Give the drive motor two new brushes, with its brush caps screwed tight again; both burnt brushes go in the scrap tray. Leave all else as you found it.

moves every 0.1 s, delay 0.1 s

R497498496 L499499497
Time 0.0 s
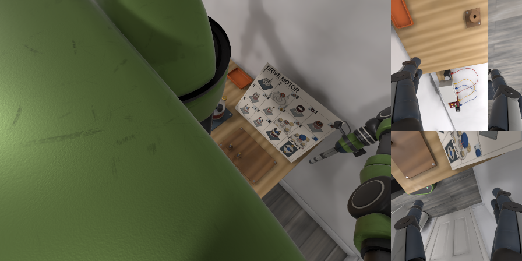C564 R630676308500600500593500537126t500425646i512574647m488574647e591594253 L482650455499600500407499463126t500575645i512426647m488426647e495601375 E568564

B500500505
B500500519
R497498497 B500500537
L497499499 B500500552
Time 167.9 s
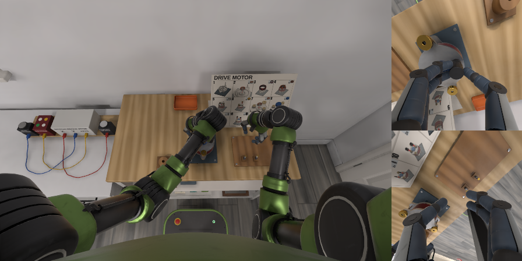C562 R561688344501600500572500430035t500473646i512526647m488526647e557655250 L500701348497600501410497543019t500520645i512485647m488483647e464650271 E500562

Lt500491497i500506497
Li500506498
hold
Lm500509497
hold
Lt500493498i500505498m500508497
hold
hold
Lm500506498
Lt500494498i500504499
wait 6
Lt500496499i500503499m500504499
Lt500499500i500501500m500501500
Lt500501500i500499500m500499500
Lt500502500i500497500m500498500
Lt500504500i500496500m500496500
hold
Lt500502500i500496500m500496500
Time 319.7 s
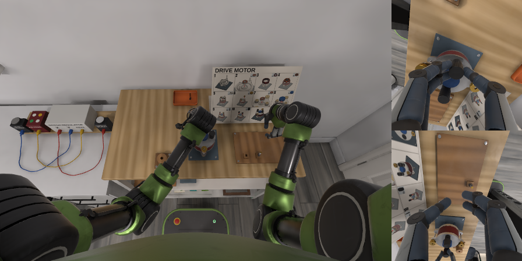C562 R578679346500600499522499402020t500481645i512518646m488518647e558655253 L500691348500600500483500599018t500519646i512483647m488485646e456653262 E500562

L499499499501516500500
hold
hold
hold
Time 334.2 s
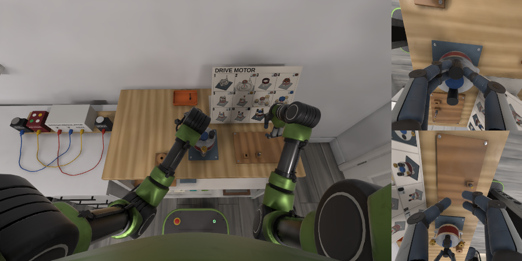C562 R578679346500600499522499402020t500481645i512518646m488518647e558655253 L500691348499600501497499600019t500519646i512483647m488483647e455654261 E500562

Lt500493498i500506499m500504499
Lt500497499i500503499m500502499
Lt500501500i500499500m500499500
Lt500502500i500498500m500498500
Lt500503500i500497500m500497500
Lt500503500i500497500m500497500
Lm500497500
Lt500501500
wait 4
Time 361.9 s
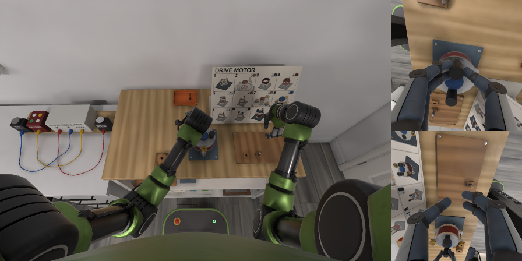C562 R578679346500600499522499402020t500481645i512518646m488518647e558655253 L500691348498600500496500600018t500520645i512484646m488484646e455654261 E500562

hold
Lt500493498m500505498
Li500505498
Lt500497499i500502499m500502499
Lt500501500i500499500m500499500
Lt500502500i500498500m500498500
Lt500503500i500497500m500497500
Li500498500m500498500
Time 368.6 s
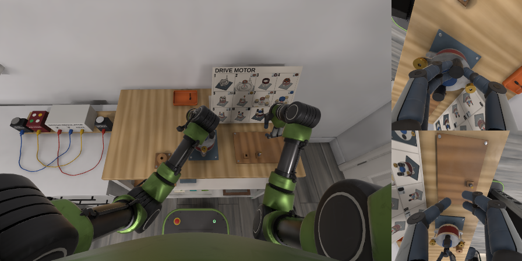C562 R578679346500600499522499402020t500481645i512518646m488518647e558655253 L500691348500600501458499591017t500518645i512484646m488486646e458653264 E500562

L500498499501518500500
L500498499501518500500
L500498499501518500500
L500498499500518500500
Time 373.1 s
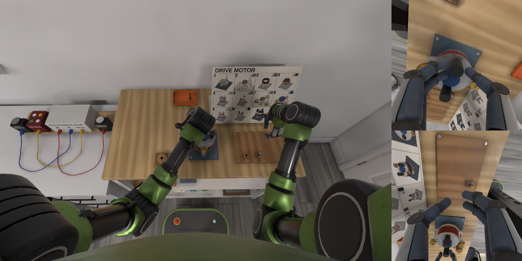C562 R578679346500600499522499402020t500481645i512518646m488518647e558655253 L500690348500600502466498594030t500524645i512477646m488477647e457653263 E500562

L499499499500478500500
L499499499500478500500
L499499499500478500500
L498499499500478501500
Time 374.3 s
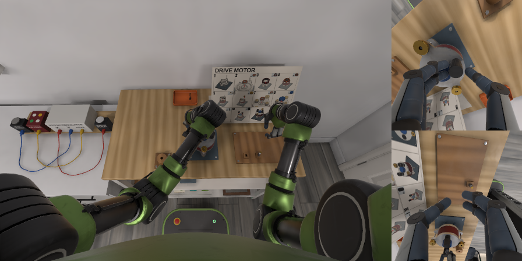C562 R578679346500600499522499402020t500481645i512518646m488518647e558655253 L500690348499600502417498556030t500524645i512477646m488477647e463651270 E500562

hold
L499499499
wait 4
L499500499
L499501499
hold
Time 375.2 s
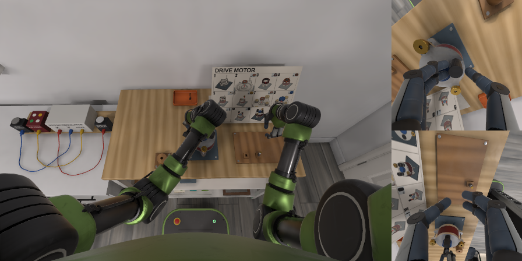C562 R578679346500600499522499402020t500481645i512518646m488518647e558655253 L500690348499600502417498555030t500524645i512477646m488477647e463650270 E500562

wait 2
Lt500496500i500503500m500504500
Lt500495500i500504500m500505500
Lt500495500m500505500
Lt500495500i500504500m500505500
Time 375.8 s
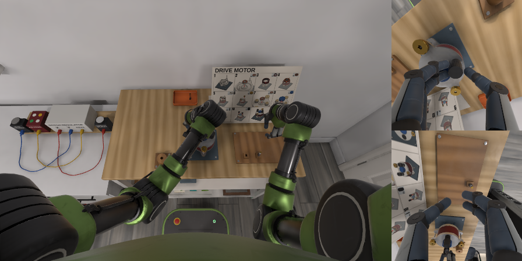C562 R578679346500600499522499402020t500481645i512518646m488518647e558655253 L500690348499600502417498555024t500521645i512479646m488480647e463651270 E500562

Lt500495500i500504501m500505500
Lt500500499m500501500
Lt500495498i500503499m500505498
Lt500485493i500510495m500512495
Lt500476489i500517492m500519492
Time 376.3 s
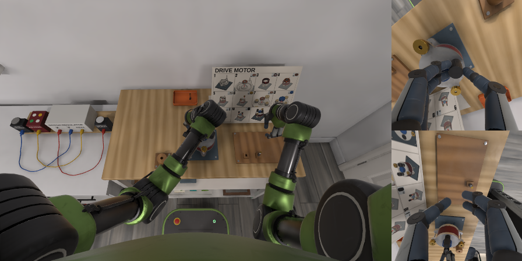C562 R578679346500600499522499402020t500481645i512518646m488518647e558655253 L500690348499600502417498555019t500518645i512482646m488482647e463651270 E500562

Lt500474487i500518492m500521491
hold
Li500518493
Lt500476489
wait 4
L500498498
hold
hold
L500498499500504500500
L500497499500508500500
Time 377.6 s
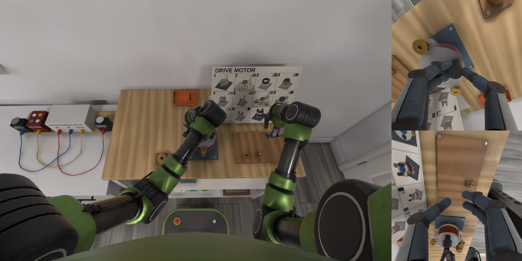C562 R578679346500600499522499402020t500481645i512518646m488518647e558655253 L500691348499600502417498555017t500517644i512483646m488483646e463651270 E500562

L500497499500511500500
L500498499500511500500
L500498499500512500500
L500498499500512500500
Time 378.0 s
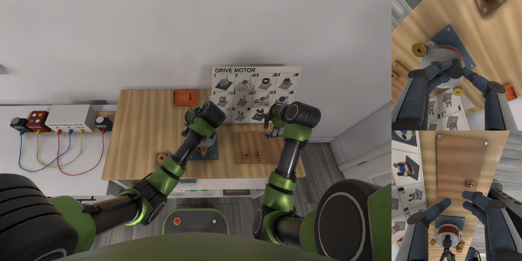C562 R578679346500600499522499402020t500481645i512518646m488518647e558655253 L500691348499600501423498563016t500516644i512483646m488483646e463651269 E500562

L500498499500512500500
L500498499500512500500
L500498499501512500500
L500498499501513500500
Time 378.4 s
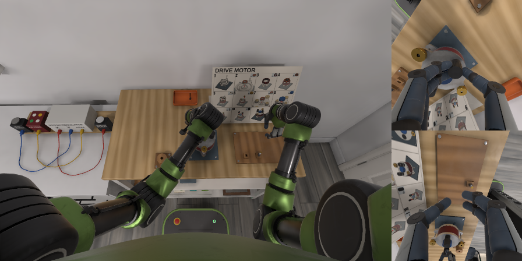C562 R578679346500600499522499402020t500481645i512518646m488518647e558655253 L500691348499600501432499573016t500516644i512483646m488483646e461652267 E500562

L500498499501513500500
L500498499500512500500
L500498499500510500500
L500498499500507500500
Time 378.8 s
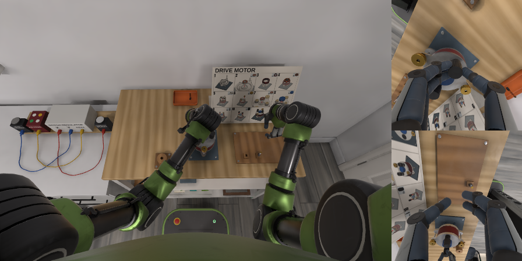C562 R578679346500600499522499402020t500481645i512518646m488518647e558655253 L500691348499600502443498582016t500516644i512483646m488483646e460652266 E500562

L500497498500505500500
L500497498500505500500
L500497498500505500500
L500497498501505500500
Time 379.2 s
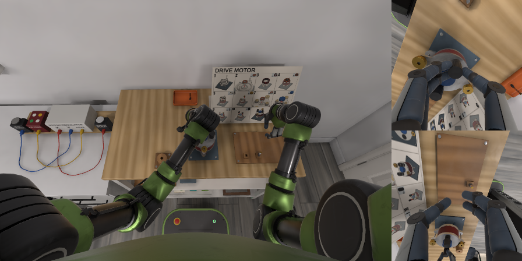C562 R578679346500600499522499402020t500481645i512518646m488518647e558655253 L500690348499600501449499586016t500517644i512483646m488483646e459653265 E500562

L500497498501504500500
L500498498500504500500
L500498499500505500500
L500498499500505500500
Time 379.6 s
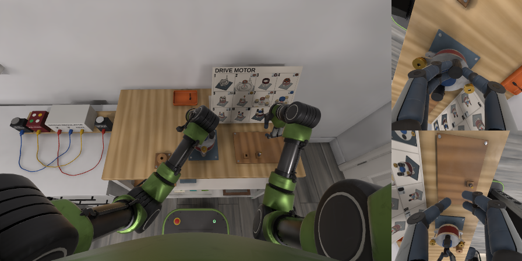C562 R578679346500600499522499402020t500481645i512518646m488518647e558655253 L500690348500600502453498588016t500517645i512484646m488483646e459653264 E500562

L500498499500505500500
L500499499500499500500
hold
hold
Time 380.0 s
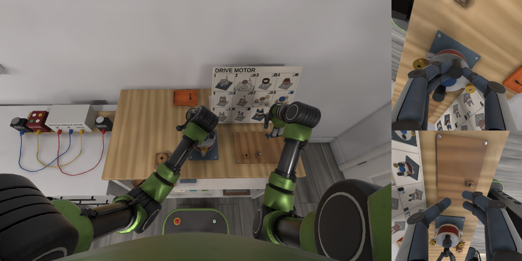C562 R578679346500600499522499402020t500481645i512518646m488518647e558655253 L500691348500600501455499589016t500517644i512483646m488483646e459653264 E500562

hold
hold
L500499499500503500500
L500499499500504500500
L500499499500506500500
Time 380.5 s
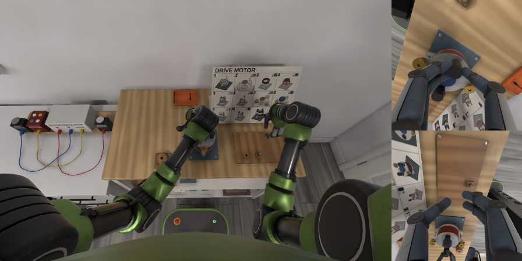C562 R578679346500600499522499402020t500481645i512518646m488518647e558655253 L500691348500600501453499588016t500516644i512483646m488483646e459653265 E500562

L500499499500506500500
L500499498500506500500
L500499498501506500500t500477489i500518492
hold
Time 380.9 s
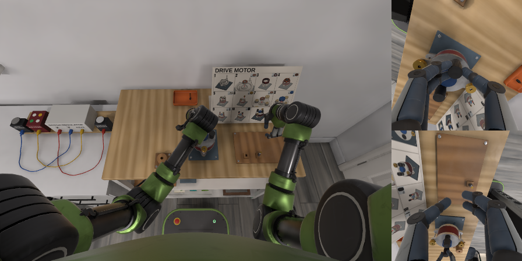C562 R578679346500600499522499402020t500481645i512518646m488518647e558655253 L500691349500600501459499591016t500517645i512483646m488483646e458653264 E500562

hold
L500499498500502500500
hold
hold
hold
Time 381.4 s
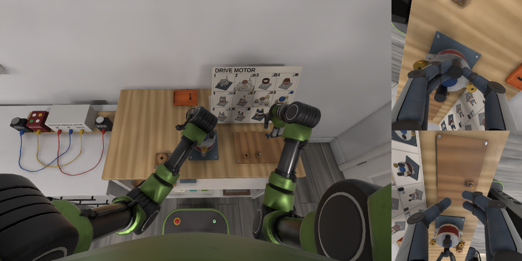C562 R578679346500600499522499402020t500481645i512518646m488518647e558655253 L500691348500600502461498592017t500517645i512483646m488484646e458653263 E500562

hold
Lt500488495i500510496m500510496
Lt500499500i500501500m500501500
Lt500501500i500499500m500498500
Lt500502500i500497500m500497500
Lt500503500i500496500m500496500
Lt500507500i500492500m500491500
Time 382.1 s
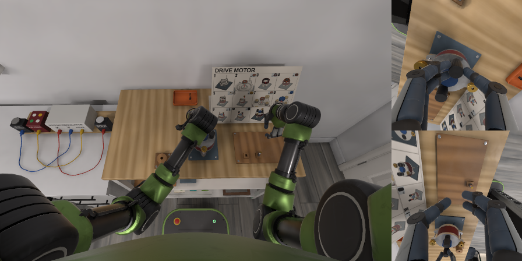C562 R578679346500600499522499402020t500481645i512518646m488518647e558655253 L500690348500600502462498592022t500520645i512481646m488482646e458653263 E500562

Lt500510500i500492500m500491500
Lt500507500
hold
hold
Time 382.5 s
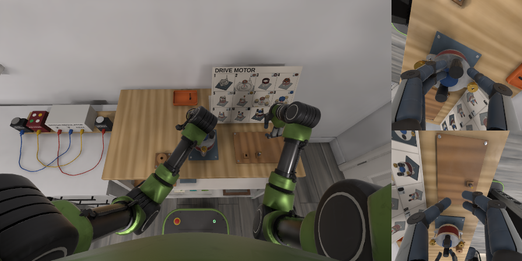C562 R578679346500600499522499402020t500481645i512518646m488518647e558655253 L500691348500600502462498592039t500529645i512473646m488473646e458653263 E500562

hold
L499499499
L499498499
L499496499
L499492499
L499487498500501500500
L501483498500504500500
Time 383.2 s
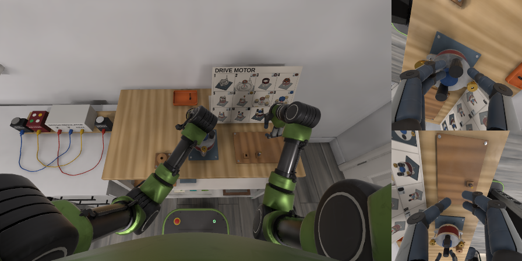C562 R578679346500600499522499402020t500481645i512518646m488518647e558655253 L500689348500600502462498592040t500529645i512472646m488472646e458653264 E500562

L504480499500508500500
L509481499500512500500
L514485499499515500500
L519490499499518500500
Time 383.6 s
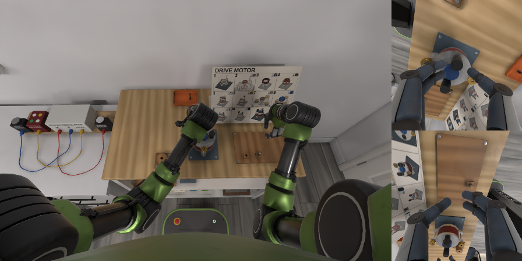C562 R578679346500600499522499402020t500481645i512518646m488518647e558655253 L501684348500600502469498595040t500529645i512472646m488472646e458653264 E500562

L522493500499519500500
L523496500500519500500
L524498500500519500500
L524501499500519499500
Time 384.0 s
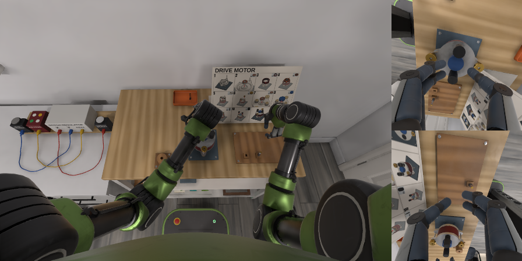C562 R578679346500600499522499402020t500481645i512518646m488518647e558655253 L508681349499600501489499599040t500529645i512472646m488472646e461652266 E500562

L523503499500519499500
L521508499500519499500
L517514499501517499500
L511518499500513499500
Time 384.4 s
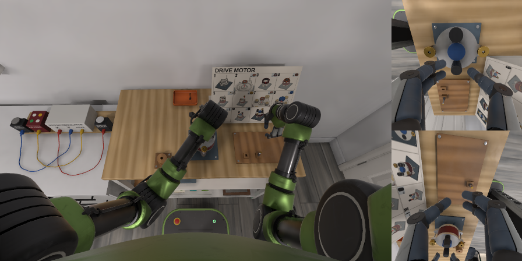C562 R578679346500600499522499402020t500481645i512518646m488518647e558655253 L517683349500600501514499599040t500529645i512472646m488472646e463651267 E500562

L505519498500508499500
L501516499500504500500
L499512499
L499507499
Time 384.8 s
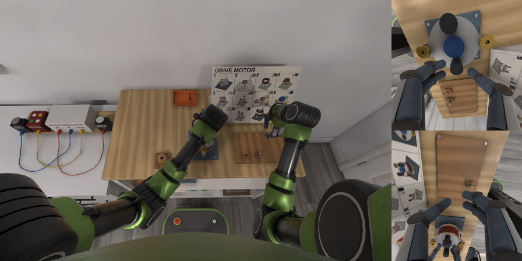C562 R578679346500600499522499402020t500481645i512518646m488518647e558655253 L519689349500600500523500597040t500529645i512472646m488472646e462652267 E500562

hold
hold
L499499499
hold
hold
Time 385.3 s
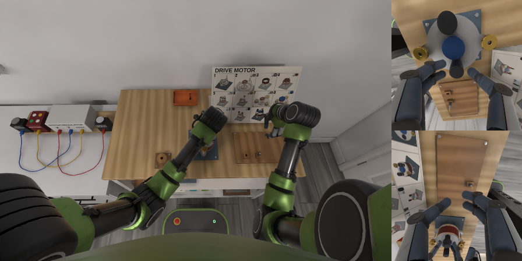C562 R578679346500600499522499402020t500481645i512518646m488518647e558655253 L519690349500600501523499597040t500529645i512472646m488472646e462652266 E500562

hold
hold
L499500499
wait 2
Lt500496500i500504500m500505500
hold
Lt500496500
Lt500496500i500504500m500504500
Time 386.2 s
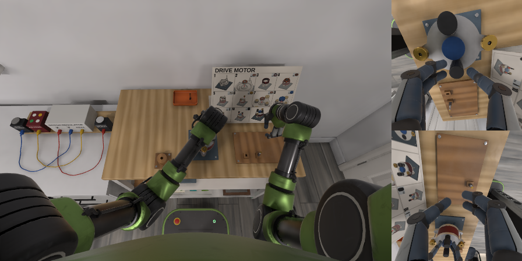C562 R578679346500600499522499402020t500481645i512518646m488518647e558655253 L519690349500600501523499597035t500527645i512475646m488475646e462652266 E500562

Lt500496500m500504500
Lt500496500i500504500m500504500
Lt500496500i500504500m500504500
Lt500496500m500504500
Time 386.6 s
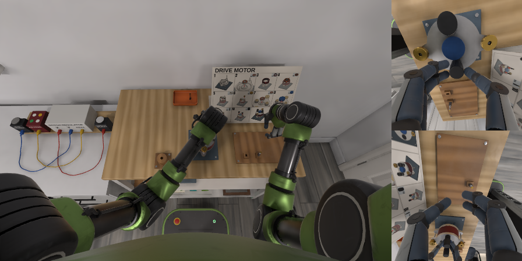C562 R578679346500600499522499402020t500481645i512518646m488518647e558655253 L519690349500600501523499597026t500522645i512478646m488480646e462652266 E500562

Lt500501500i500504500m500504500
L499499499m500504500
Li500504501m500499500
Li500504501m500499500
Li500504500
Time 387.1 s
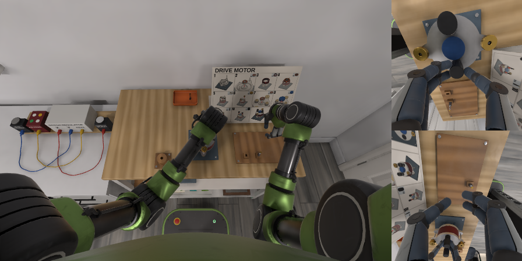C562 R578679346500600499522499402020t500481645i512518646m488518647e558655253 L519690349500600501523499597022t500522645i512483646m488483647e462652266 E500562

Lt500496499i500503499m500504499
Lt500488496i500509496m500511497
Lt500488496
Lt500487495i500511495m500511496
L499499499500498499500t500485494i500512495m500512495
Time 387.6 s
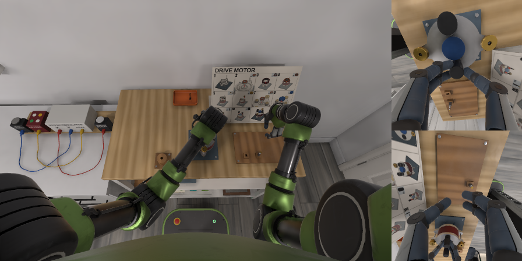C562 R578679346500600499522499402020t500481645i512518646m488518647e558655253 L519690349500600500523500597018t500520644i512485646m488484646e462652266 E500562

L499499500501495499500t500484494i500513495m500513495
hold
L499499499501497500500
Lt500482493i500515494m500516494
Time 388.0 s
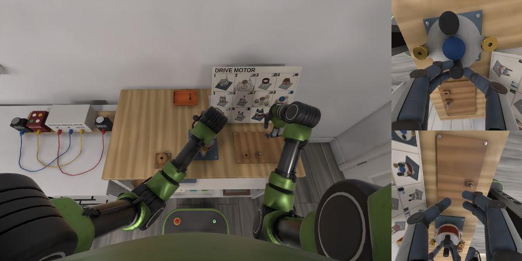C562 R578679346500600499522499402020t500481645i512518646m488518647e558655253 L518690349501600501519499598017t500519644i512486646m488484646e462652266 E500562

Lt500483493i500514494m500515494
Lt500485494i500512495m500514495
hold
L499498499500498500500
L499498500500494500500
L499498500500493500500
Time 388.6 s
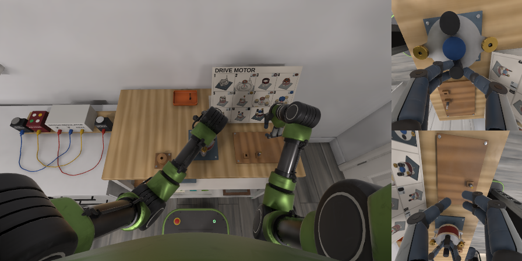C562 R578679346500600499522499402020t500481645i512518646m488518647e558655253 L518690349500600501518499598017t500519644i512486646m488484646e462652266 E500562

L499499500500494500500
Lt500483493i500514494m500516493
Lt500480491i500516493m500518492
Lt500478490i500518492m500520491
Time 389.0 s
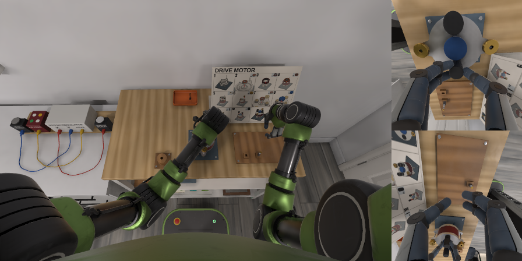C562 R578679347500600499522499402020t500481645i512518646m488518647e558655253 L518690349500600501512499599017t500519644i512486646m488484646e462652267 E500562

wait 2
L500498499500496500500
L500498499500493500500
L500499499501491500500
L500499499501490500500
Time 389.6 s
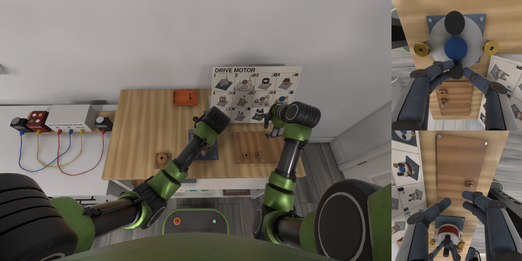C562 R578679346500600499522499402020t500481645i512518646m488518647e558655253 L518690349500600500508500600016t500518644i512486646m488484646e463651267 E500562

hold
hold
L500499500500498500500
hold
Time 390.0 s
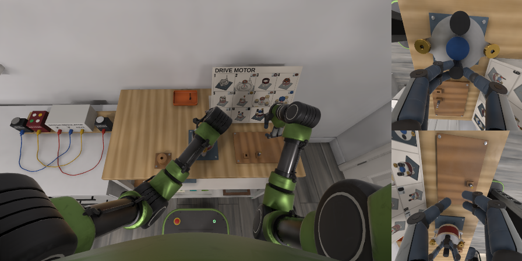C562 R578679347500600499522499402020t500481645i512518646m488518647e558655253 L519691349500600501501499600016t500518644i512486646m488484646e464651267 E500562

hold
hold
L499498499500493499500
L499498499500486499500
L499499499501481500500
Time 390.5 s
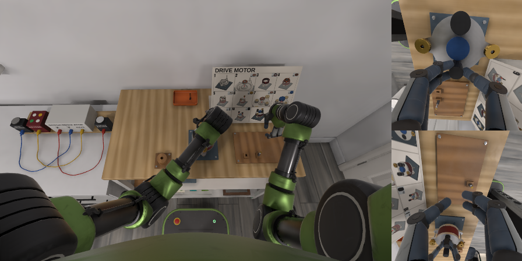C562 R578679347500600499522499402020t500481645i512518646m488518647e558655253 L519690349500600500499500600016t500518644i512486646m488484646e464651268 E500562

L499499499501480500500
L499499499501485500500
hold
hold
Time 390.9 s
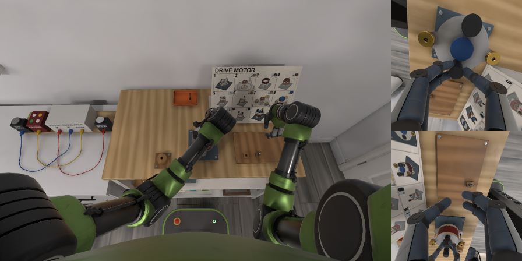C562 R578679347500600499522499402020t500481645i512518646m488518647e558655253 L518690349500600501477499597016t500518644i512486646m488484646e466650269 E500562

hold
Li500517493m500521491
hold
L500499500500497500500
L500499499500493500500
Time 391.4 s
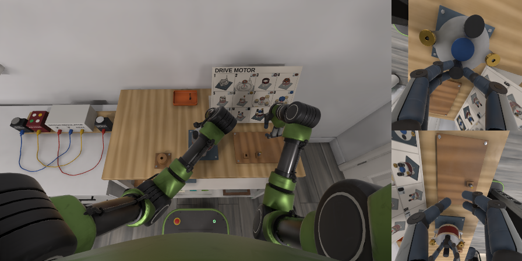C562 R578679347500600499522499402020t500481645i512518646m488518647e558655253 L518690349500600501476499597016t500518644i512486646m488484646e466650269 E500562

L499499499500487500500
L499499499500481500500
L499499500500477500500t500481492i500515494m500519491
L499499500500474501500t500480491i500516493m500520491
